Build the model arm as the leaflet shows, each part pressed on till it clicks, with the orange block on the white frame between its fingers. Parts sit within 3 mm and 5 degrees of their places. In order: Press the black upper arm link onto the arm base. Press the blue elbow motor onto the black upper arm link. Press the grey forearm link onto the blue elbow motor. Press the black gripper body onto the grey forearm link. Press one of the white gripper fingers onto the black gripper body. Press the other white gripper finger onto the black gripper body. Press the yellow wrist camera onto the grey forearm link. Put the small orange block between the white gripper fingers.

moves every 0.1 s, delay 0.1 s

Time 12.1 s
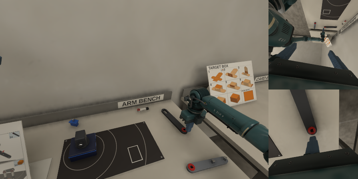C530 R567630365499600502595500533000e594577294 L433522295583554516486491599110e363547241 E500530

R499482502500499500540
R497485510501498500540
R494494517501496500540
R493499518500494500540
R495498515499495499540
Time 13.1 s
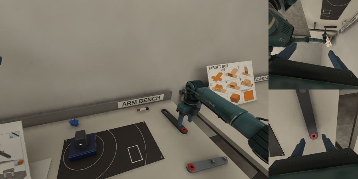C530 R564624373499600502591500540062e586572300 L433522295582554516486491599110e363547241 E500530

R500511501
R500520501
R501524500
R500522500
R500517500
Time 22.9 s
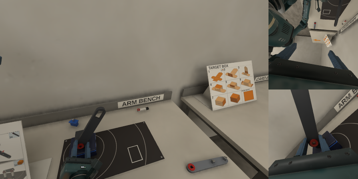C530 R442614335469498595577558526037e534605280 L433522295582554516486491599110e363547241 E500530

R498500505
R498500507
R498500509
R497500511
R496500513
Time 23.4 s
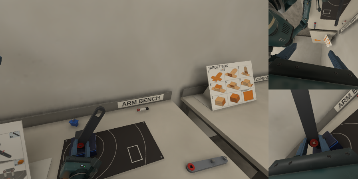C530 R442614336469498595577558526037e533605280 L433522295582554516486491599110e363547242 E500530

R499501501
hold
hold
R499501501
hold
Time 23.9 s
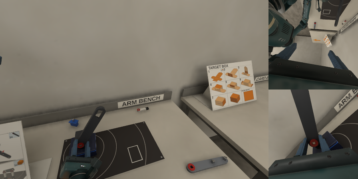C530 R442614336470498595577558526037e533605280 L433522295582554516486491599110e363547242 E500530

hold
R500500498
R501500496
hold
hold
R500500498500500500516
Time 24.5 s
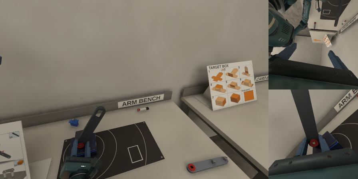C530 R442614335470498595577558526037e534605279 L433522295583554516486492599110e364547241 E500530

R500500499
hold
R500501500
hold
hold
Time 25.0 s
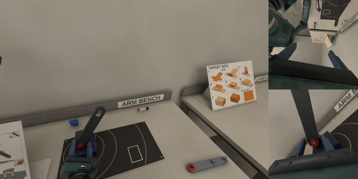C530 R442614335470498595577558526053e533605279 L433522295582554516486491599110e363547241 E500530

hold
R504499488 L492494503496496502460e503508523
R510496478 L483489507493493505460
R522489482497500498500 L479485510491490507460
R533479492494501496500 L477483509489488509460
R539472501493502495500 L475481510489486509462
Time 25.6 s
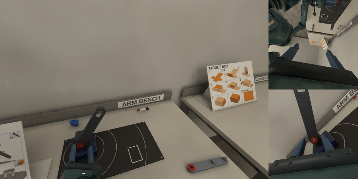C530 R447612329469500595578557525053e539608278 L427518298578560518478499597090e366549253 E500530

R540471507492502495500e533494515 L475482511490486508500e508477519
R534475509493501495500 L479486510492488507500e503475503
R527479508494501496500 L483489509494490506500e499473489
R523481507495501497500 L485491509495491505500e498473484
R526479508495501496500 L483493513495490505500e500474485
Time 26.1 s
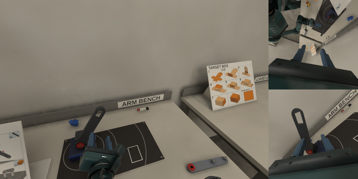C530 R466598331472516595583553516053e555605285 L416509303564574522455511589052e368536260 E500530

R533476510493502495500 L481496520493488506500e503473489
R538473510492502495500 L483502525493485506500e504478495
R540471510491501495500 L489511527493483507500e504488501
R541471509491501494500 L495519528494483507500
R543471507491501494500 L499523527494483507500
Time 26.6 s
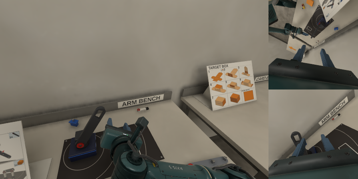C530 R484585336475531592588547508053e566598290 L407510313549583526434516573052e370524256 E500530

R544472505491501495500 L501525524495483506500
R544474503491501495500 L502526523496482506500
R545476501491501494500 L502527522496482505500
R547478498491501494500 L502527521496482505500
R548481494491501495500 L502528521496482505500
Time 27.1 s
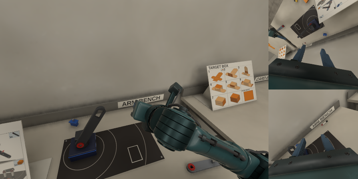C530 R508570338481548586593537500053e580588294 L407523327530590531412513546052e371525259 E500530

R549483490490500495500e535476495 L502528520497482505500
R549485488490500494500e546465491 L502528520498482504500
R549487485491500494500e553457483 L503528519499482504500
R549489483491501495500e555456473 L503529519499482504500
R549490481490500495500e552457463 L502530519499481504500
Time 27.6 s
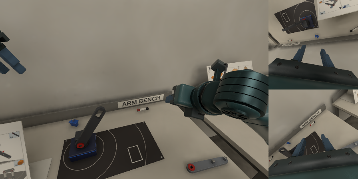C530 R535562332487563576597526495053e602572290 L408539338511594532401507513052e372526264 E500530

R548491481490500495500e546460456 L503530519499481503500
R547492480490500496500e537469453 L503530519500481503500
R543493481491500496500 L503531519500482503500
R538494484492500496500 L503531519500482503500
R532495487493500497500 L502531519501481503500e510500516
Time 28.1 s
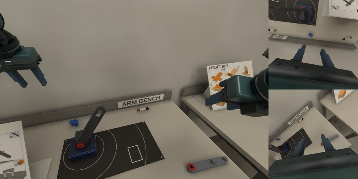C530 R560557322494576564598515490053e625554267 L409555348493595531403500477052e376527271 E500530

R526496489495500497500 L503531520502481503500
R518497492496500498500 L504531519502481503500
R508499497 L504533519501481503500
L503534520502482502500
L503534520503482502500
